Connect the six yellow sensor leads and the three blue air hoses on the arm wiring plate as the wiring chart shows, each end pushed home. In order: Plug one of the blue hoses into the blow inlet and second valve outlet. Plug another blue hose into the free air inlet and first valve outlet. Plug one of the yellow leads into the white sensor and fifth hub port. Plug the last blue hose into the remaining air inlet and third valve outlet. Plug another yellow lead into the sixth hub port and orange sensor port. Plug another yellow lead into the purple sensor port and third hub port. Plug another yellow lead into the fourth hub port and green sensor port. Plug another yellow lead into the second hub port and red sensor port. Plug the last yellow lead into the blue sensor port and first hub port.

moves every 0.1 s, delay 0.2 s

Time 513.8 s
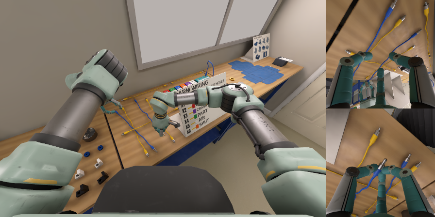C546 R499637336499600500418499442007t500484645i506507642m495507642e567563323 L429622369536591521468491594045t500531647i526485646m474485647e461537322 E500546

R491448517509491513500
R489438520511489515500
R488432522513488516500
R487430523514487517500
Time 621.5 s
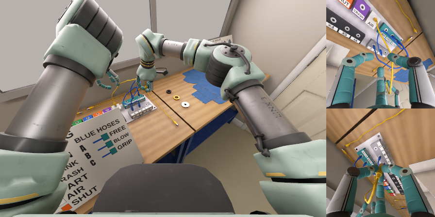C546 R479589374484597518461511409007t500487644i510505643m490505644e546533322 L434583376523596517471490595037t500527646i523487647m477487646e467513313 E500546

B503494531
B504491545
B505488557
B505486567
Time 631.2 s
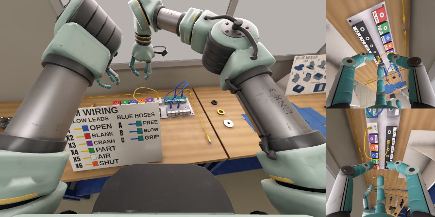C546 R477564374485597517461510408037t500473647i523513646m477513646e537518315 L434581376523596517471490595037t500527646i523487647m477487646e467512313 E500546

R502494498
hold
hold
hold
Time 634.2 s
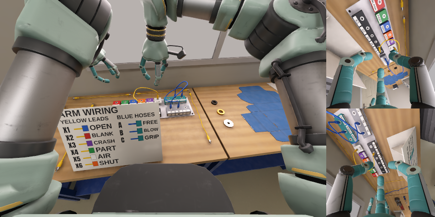C546 R496560347493599508425500434040t500472647i525514646m476514646e565511314 L440567371533593515479491597044t500530646i526485647m473485647e466501307 E500546

R527499461494519496500 L508478490500504496500
R521499469496515497500 L506482492
R515499478497511498500 L504487494500502498500
R508499487 L503492496
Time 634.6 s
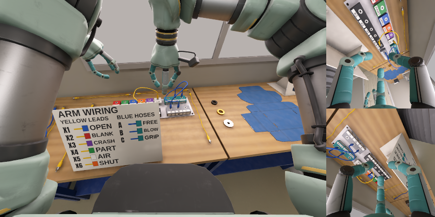C546 R505560334498600502412499452040t500472647i525514646m476514646e573510312 L443559368537592515483491598044t500530646i526485647m473485647e464497304 E500546

R504499493
hold
hold
hold
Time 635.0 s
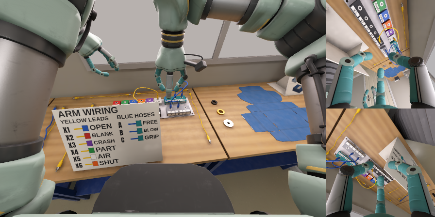C546 R508560330499600500409500459040t500472647i525514646m476514646e575510312 L444557367539591514484491598044t500530646i526485647m473485647e465496303 E500546

hold
hold
R499499499 L500499499
L499499499
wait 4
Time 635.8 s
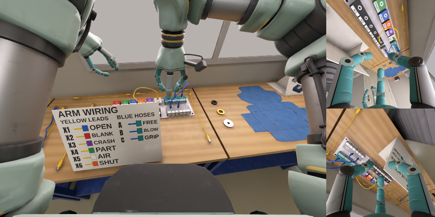C546 R508560330499600500409499459040t500472647i525514646m476514646e575510312 L443557367539591514484491598044t500530646i526485647m473485647e464496303 E500546

hold
B499503500
B497508500
B494515499
B492521498
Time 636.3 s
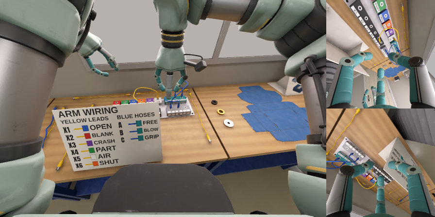C546 R507560330499600500409499459040t500472647i525514646m476514646e575510312 L443557367539591514484492598044t500530646i526485647m473485647e464496303 E500546

R495498497 B490527497
B488533497
B485538497
B483543497
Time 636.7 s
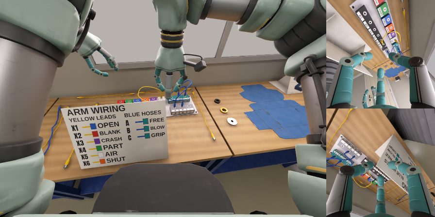C546 R507560330499600500409499459040t500472647i525514646m476514646e576510312 L443557367539591514484491598044t500530646i526485647m473485647e465496303 E500546

B482548496
B481553495
B479557495
B477560495
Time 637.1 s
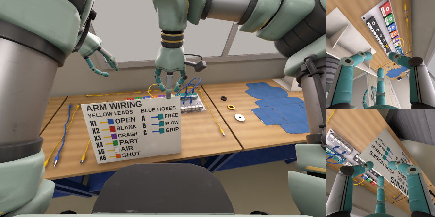C546 R507560330499600500409499459040t500472647i525514646m476514646e574510312 L443557367539591514484491598044t500530646i526485647m473485647e464496303 E500546

B476564495
B475566494
B474568494
B473570494
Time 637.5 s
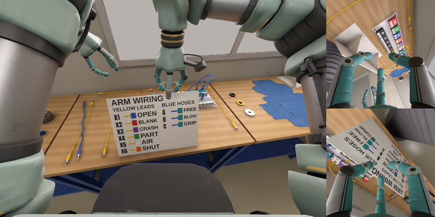C546 R508560330499600500409499459040t500472647i525514646m476514646e578510313 L443557367539591514484491598044t500530646i526485647m473485647e468496304 E500546

B473572494
B473572494
B473571494
B474571494
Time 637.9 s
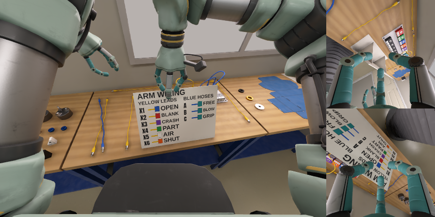C546 R508560330499600500409499459040t500472647i525514646m476514646e575510312 L443557367539591514484491598044t500530646i526485647m473485647e464496303 E500546

B474570494
B474568494
B475565494
B477563494
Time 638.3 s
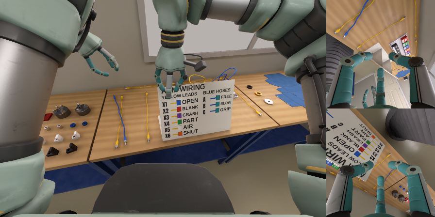C546 R508560330500600500409500459040t500472647i525514646m476514646e575510312 L443557367539591514484491598044t500530646i526485647m473485647e465496303 E500546

B478560495
B479556495
B480552496
B482547496
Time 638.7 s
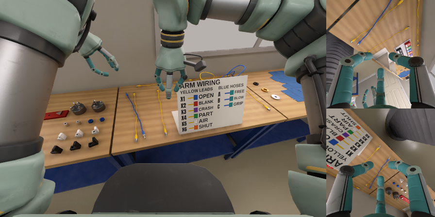C546 R508560331500600500409500459040t500472647i525514646m476514646e576510312 L443557367539591514484491598044t500530646i526485647m473485647e465496303 E500546

B484542496
B486537496
B488532497
B490526498
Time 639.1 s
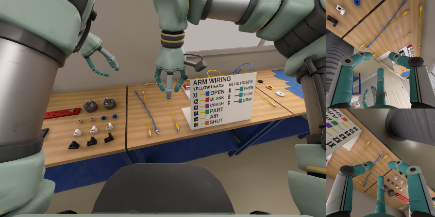C546 R508560331500600500409500459040t500472647i525514646m476514646e576510312 L444557367539591514484491598044t500530646i526485647m473485647e465496304 E500546

B492520499
B495513499
B498507499
hold
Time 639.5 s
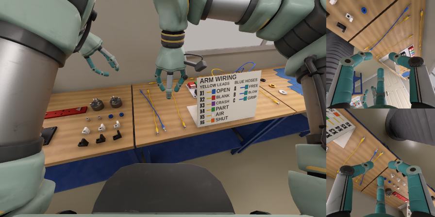C546 R508560331500600500409500459040t500472647i525514646m476514646e576510312 L444557367539591514484491598044t500530646i526485647m473485647e466496304 E500546

hold
hold
hold
hold
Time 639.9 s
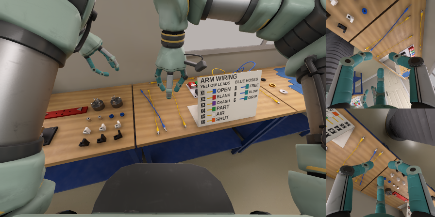C546 R508560330499600500409499459040t500472647i525514646m476514646e575510312 L443557367539591514484492598044t500530646i526485647m473485647e464496303 E500546

R498505499
R499513502
R499527506
R498539509 L500499499
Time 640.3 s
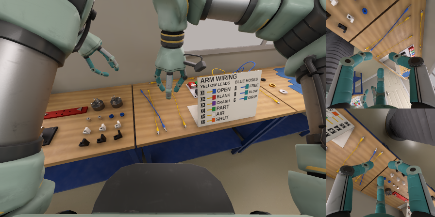C546 R508561331500600500409500459040t500472647i525514646m476514646e575511312 L443557367539591514484491598044t500530646i526485647m473485647e465496303 E500546

R497552511 L500499498
R495562512 L499499497
R495567513
R494570514 L499498497
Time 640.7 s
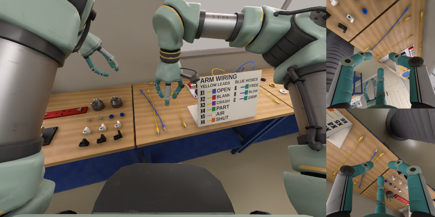C546 R506578335500600500409499459040t500472647i525514646m476514646e575520316 L443557367539591514484491598044t500530646i526485647m473485647e464496303 E500546

R495571514500501500500 L499498497
R495572515 L499498497
R495572515501501500500 L498499497
R495570514
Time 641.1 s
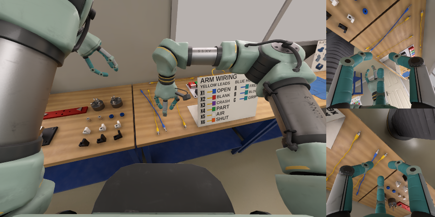C546 R505598339500600499409499460040t500472647i525514646m476514646e573534321 L443557366539591514484491598044t500530646i526485647m473485647e464496303 E500546

R495565513 L499499497500501500500
R496557511
R497545509 L499498498
R498532506
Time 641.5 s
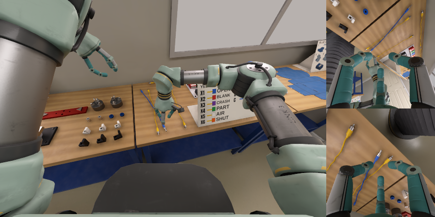C546 R503619344500600500408500460040t500472647i525514646m476514646e570548323 L442557366539591514485491598044t500530646i526485647m473485647e464495303 E500546

R499518503 L500498498
hold
hold
hold
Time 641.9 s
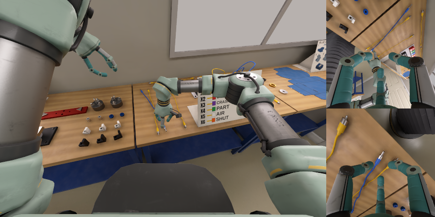C546 R502627345500600500408500460040t500472647i525514646m476514646e568554324 L442557366539591514485492599044t500530646i526485647m473485647e464495303 E500546

hold
R501503499500500499500
R501508499
R501515498
R501521498
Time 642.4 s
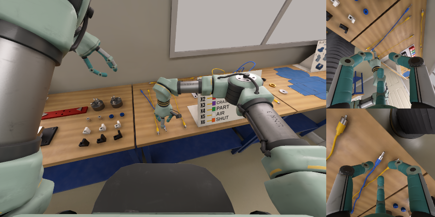C546 R503628345500600500408500460040t500472647i525514646m476514646e568555324 L442557366539591514485492599044t500530646i526485647m473485647e464495303 E500546

R501525498
R502527498t500505500i497498500m503498500
R501524498m504497500
R501519499t500505500i496498500
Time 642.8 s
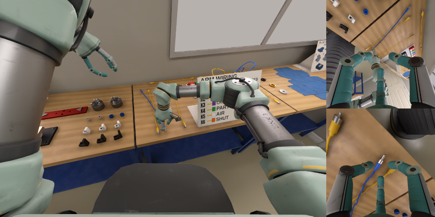C546 R503636345501600500408501460039t500473647i524514646m477514646e567560324 L442557366539591514485492599044t500530646i526485647m473485647e464495303 E500546

R501512499t500505500i496498500m504498500
R501507499t500505500i496498500m504498500
Rt500505500i496498500m504498500
Rt500505500i496498500m504497500
